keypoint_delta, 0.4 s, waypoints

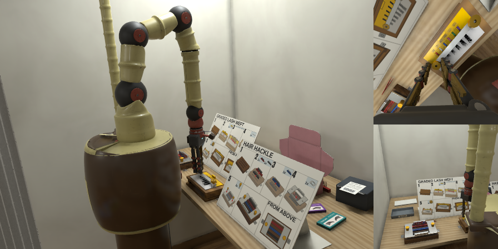R 12 576 1367, 0 100 0, -42 0 -91, 31. Base. Camera 662, -2 25 97, 100 9 0

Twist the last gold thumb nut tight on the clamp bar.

R499500499473499473529499527 B500500500
